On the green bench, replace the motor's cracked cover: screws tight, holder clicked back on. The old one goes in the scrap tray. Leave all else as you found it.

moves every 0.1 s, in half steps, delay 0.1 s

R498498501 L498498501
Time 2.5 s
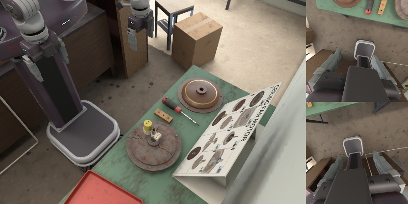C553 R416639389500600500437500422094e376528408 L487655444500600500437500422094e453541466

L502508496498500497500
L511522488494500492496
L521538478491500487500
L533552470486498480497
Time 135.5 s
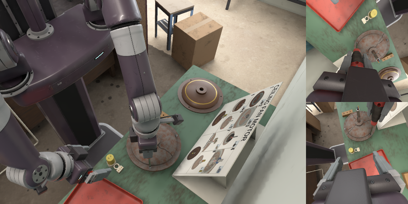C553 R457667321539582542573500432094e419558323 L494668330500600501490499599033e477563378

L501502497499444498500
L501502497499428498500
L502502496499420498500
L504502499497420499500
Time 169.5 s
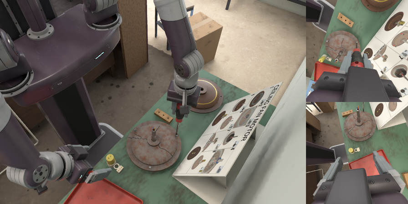C553 R457667321539582542573500432094e419557323 L523667365500600500591500458033e494555396

L502496499499580498500
L503498498500580500500
L502498499500578500500
L501498497500578500500
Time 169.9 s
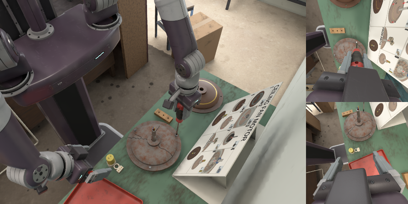C553 R457667321539582542573500432094e419557323 L524667364500600500552500415033e494555396

L501498497500580500500
L501498497500580500500
L499498498500578500500
L498498497500578500500
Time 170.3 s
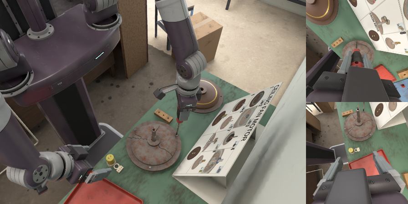C553 R457667321539582542573500432094e419557323 L524667363500600500496500400033e494556396

L496498498500580500500
L496498498500580500500
L494498499500580500500
L496498501500578500500
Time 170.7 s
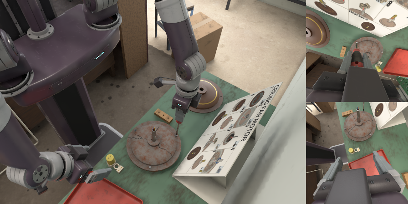C553 R457667321539582542573500432094e419557323 L523667362500600500441500419033e494556395

L494498502499578498500
L492498503499580498500
L494496502500580500500
L496496501500578500500
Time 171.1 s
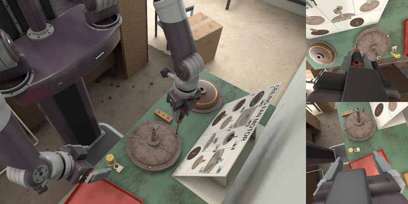C553 R457667321539582542573500432094e419557323 L522667362500600500406500466033e493556395

L496498501500578500500
L497500502500580500500
L497498502500580500500
L495498503500580500500
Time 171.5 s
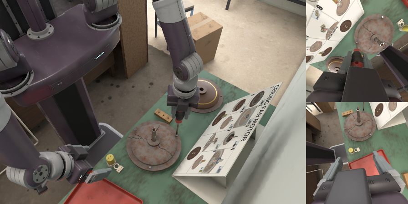C553 R457667321539582542573500432094e419557323 L522667362500600500403500523033e493556395

L495498503500580500500
L496498505500578500500
L495498506499578498500
L495498506499580498500
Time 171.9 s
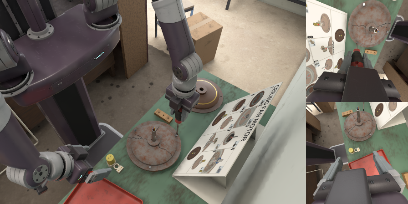C553 R457667321539582542573500432094e419557323 L521667362500600500432500573033e493555395

L497498507500576500500
L497498507500562500500
L499498506500546500500
L499502503500526500500
